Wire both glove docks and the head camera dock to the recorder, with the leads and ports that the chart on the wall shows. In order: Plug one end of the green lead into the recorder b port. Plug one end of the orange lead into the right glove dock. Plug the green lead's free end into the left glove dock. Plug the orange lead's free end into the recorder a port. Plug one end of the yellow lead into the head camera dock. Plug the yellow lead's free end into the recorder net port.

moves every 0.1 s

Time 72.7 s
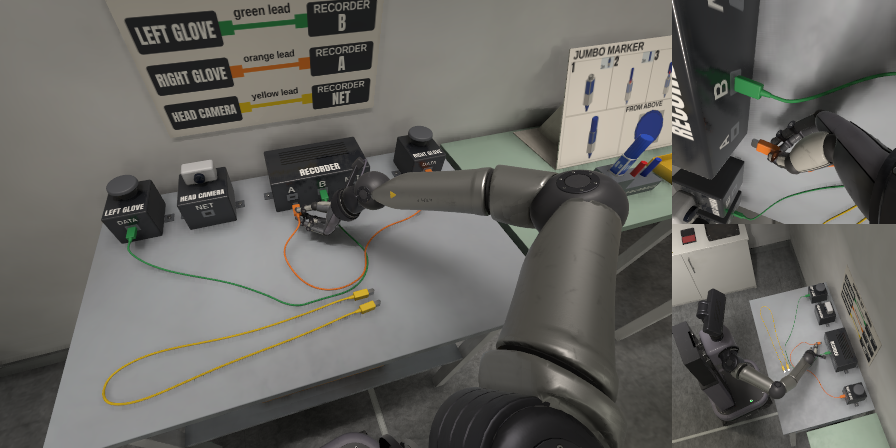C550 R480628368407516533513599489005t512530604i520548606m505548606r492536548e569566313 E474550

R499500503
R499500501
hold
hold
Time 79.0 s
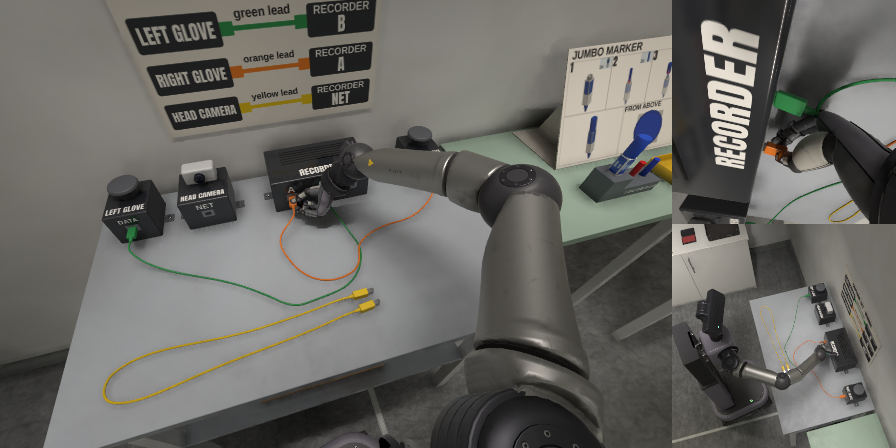C549 R476629380408527528520594473002t504536602i520550606m507552607r492536546e556569320 E474550

hold
hold
hold
hold
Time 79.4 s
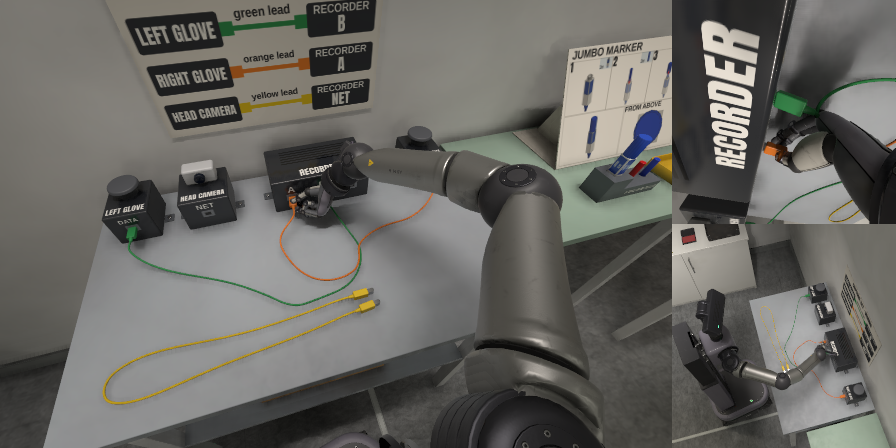C549 R476629380408527528520594473002t504536602i520550606m507552607r492536546e556569320 E474550

hold
hold
hold
hold
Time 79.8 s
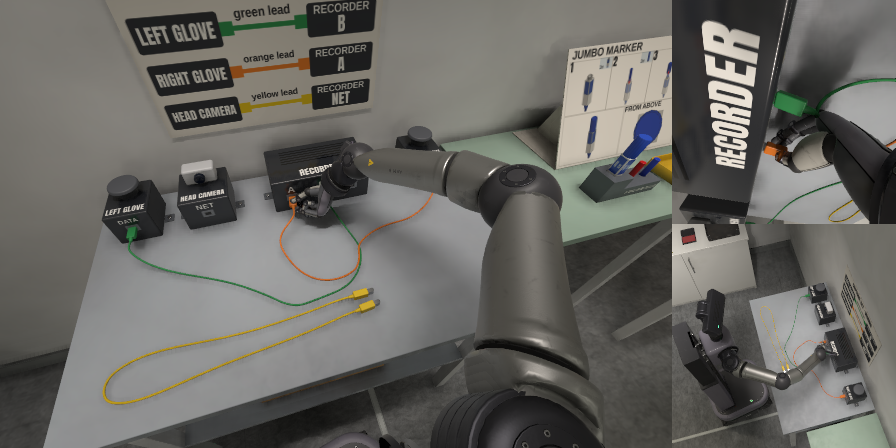C549 R476629380408527528520594473002t504536602i520550606m507552607r492536546e556569320 E474550

hold
hold
hold
hold
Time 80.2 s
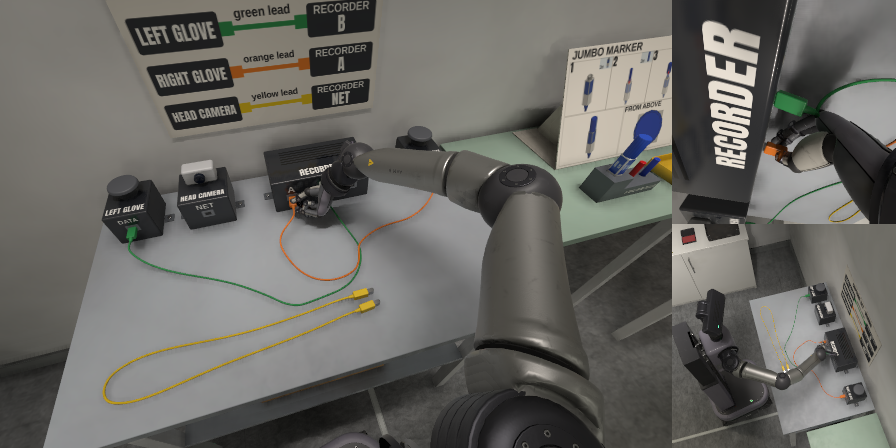C549 R476629380408527528520594473002t504536602i520550606m507552607r492536546e556569320 E474550

hold
hold
hold
hold
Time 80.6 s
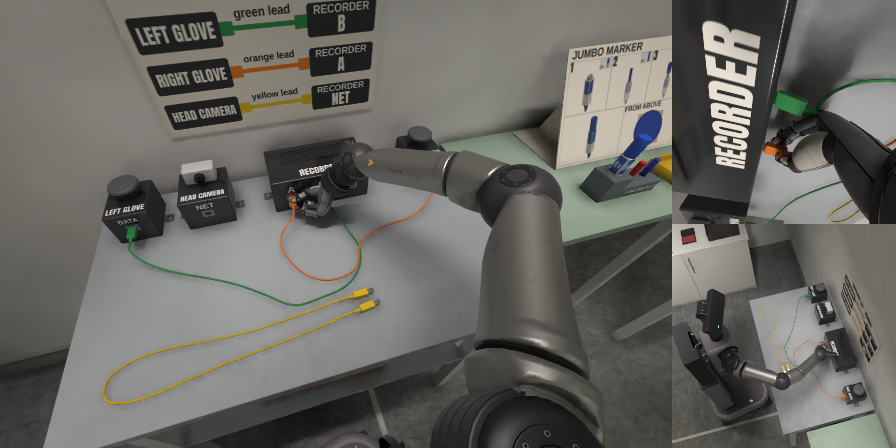C549 R476629380408527528520594473002t504536602i520550606m507552607r492536546e556569320 E474550

hold
hold
hold
hold
